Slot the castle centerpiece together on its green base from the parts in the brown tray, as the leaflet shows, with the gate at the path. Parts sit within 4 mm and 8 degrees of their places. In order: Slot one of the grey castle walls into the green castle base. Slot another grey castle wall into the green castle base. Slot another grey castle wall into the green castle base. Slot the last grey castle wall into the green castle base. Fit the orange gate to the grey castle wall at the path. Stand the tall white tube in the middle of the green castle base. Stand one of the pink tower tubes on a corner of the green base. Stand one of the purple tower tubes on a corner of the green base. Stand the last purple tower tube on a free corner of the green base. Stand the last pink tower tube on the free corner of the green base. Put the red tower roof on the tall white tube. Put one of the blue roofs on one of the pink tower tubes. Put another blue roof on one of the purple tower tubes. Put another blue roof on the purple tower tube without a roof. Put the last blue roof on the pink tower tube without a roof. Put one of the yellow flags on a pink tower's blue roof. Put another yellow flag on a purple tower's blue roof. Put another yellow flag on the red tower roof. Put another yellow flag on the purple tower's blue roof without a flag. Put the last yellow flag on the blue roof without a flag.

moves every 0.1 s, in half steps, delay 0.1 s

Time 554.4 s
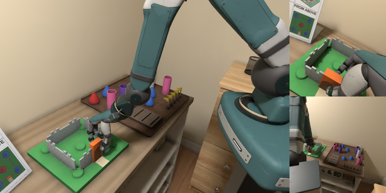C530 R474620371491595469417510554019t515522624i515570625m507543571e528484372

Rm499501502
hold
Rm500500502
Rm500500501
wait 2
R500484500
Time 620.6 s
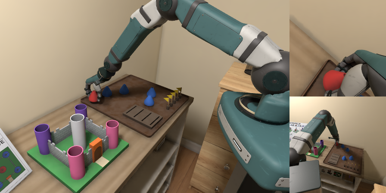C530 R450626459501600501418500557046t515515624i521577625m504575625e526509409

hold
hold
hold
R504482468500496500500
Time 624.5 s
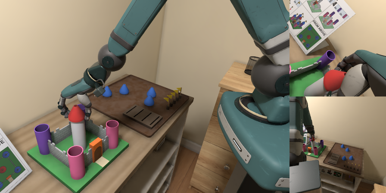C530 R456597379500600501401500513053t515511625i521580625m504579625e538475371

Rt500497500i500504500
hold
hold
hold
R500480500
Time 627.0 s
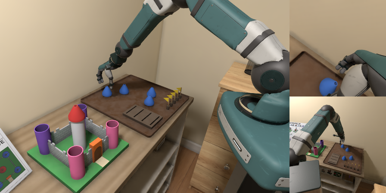C530 R463617475501600500425501566068t515505625i521588625m504588625e533502414

R502508517
hold
hold
R500524500
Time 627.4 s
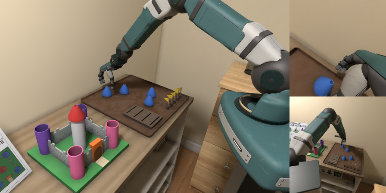C530 R463619478501600501426500567068t515505625i521588625m504588625e533506417

R500548500
R500560500
R500552500
R500534500
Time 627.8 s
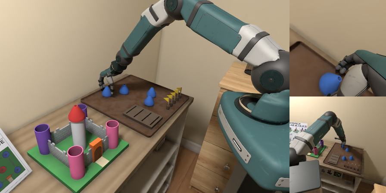C530 R463629478501600501426500567068t515505625i521588625m504588625e531514419

R501516498
hold
hold
R500500500
Rt500504500i500495500m500495500
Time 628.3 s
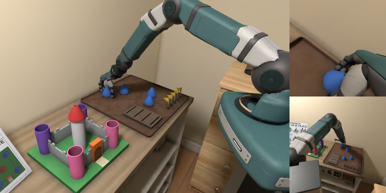C530 R463631478501600501426500567068t515505625i521588625m504588625e531515419

hold
Rt500504500i500495500m500495500
Rt500504500i500495500m500495500
Rt500504500i500495500m500495500
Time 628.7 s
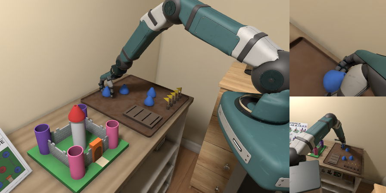C530 R463631478501600501426500567057t515510625i521582625m504582625e531515419

Rt500504500i500495500m500495500
Rt500504500i500495500m500495500
Rt500504500i500495500m500495500
Rt500499500i500499500m500495500
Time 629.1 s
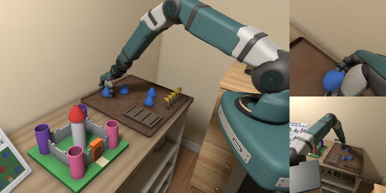C530 R463631478501600501426500567048t515513625i521577626m504576625e531515419

Rm500498500
R500494500t500505500i500497500m500500499
R500482500t501508499i500496499
R500470500
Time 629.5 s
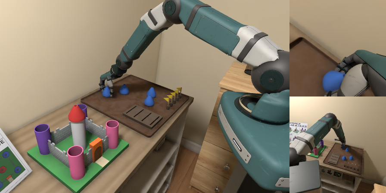C530 R463630478501600501426500567047t515513625i521576626m504575625e531514419

R500462500i500496499m500498500
R500468500t500505500i500495500
R500482500
hold
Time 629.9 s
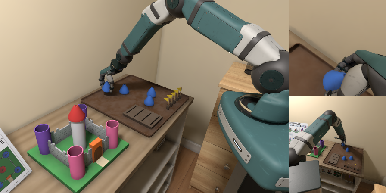C530 R463624478501600501426500567047t515514624i521576625m504575625e532510418

hold
R508486468500498500500
R514470435500494500500
R519458408500492500500
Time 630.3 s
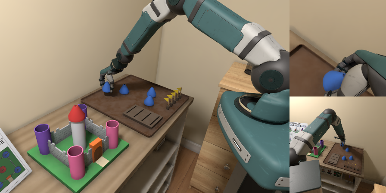C530 R464622474501600501425500566047t515513625i521575626m504575625e532508417

R524456395500490500500
R526454383498488499500
R527452374498486499500
R527456369498484499500
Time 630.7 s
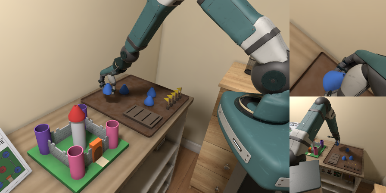C530 R470612449500600501419499559047t515513625i521575626m504575625e537488403

R528460367498482499500
R529466366498482499500
R528468363497480501500
R528472363497478501500
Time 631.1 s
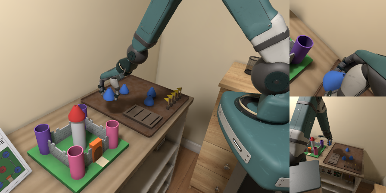C530 R475605425499600501413499549047t515513625i521575626m504575625e541478393

R527476365498476499500
R525482373498476499500
R522488382498478499500
R518496398496480498500
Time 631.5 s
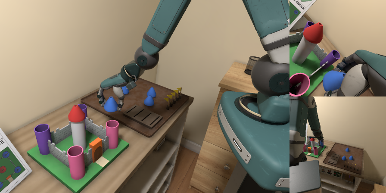C530 R481600397499600501405499532047t515513625i521575626m504575625e548469378

R513502416498484499500
R507502449497490501500
hold
hold
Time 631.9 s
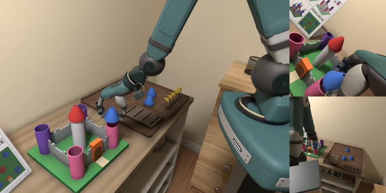C530 R483600386499600500403499525047t515513625i521575626m504575625e549468374

hold
hold
hold
hold
R498500499
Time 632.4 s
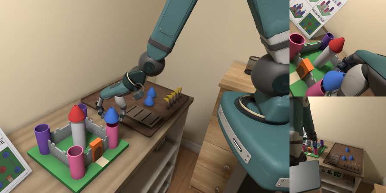C530 R483600385499600499403499525047t515513625i521575626m504575625e549468374

hold
hold
hold
R502510501
R504518500498502499500
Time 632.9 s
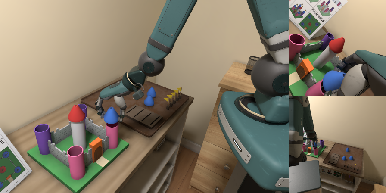C530 R483601385499600499403499525047t515513625i521575626m504575625e548468374

R504520500
R502518501
R502516501
R500516500
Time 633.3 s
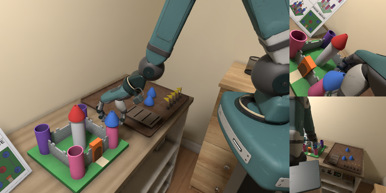C530 R484604385499600499403499526047t515513625i521575626m504575625e545470374

R500510500
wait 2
Rt500503500i500498500m500499500
Rt500499500i500499500m500499500
Rt500498500i500502500m500502500
Rt500496500i500504500m500505500
Rt500492500i500512500m500512500
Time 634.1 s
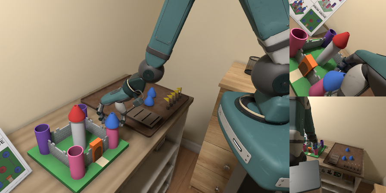C530 R484606385499600499403499526049t515512625i521576626m504575625e543471375

Rt500495500i500510500m500510500
Rt500498500i500506500m500506500
hold
hold
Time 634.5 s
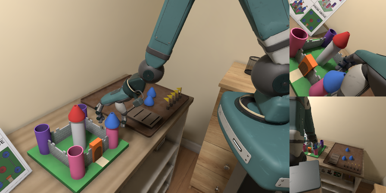C530 R484606385499600499403499526065t515506625i522587626m504586625e543471375

hold
R500482500i500499499
R501462503t500499499i500501499m500502500
R506446510500502500500t500499500
R510444524500506500500
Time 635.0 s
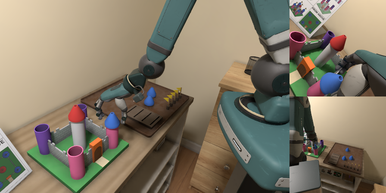C530 R484599386499600499403499526066t515506624i522587625m504588625e550467374

R523462555500514500500
R540486587501524498500
R549508612501530498500
R554520624501534498500
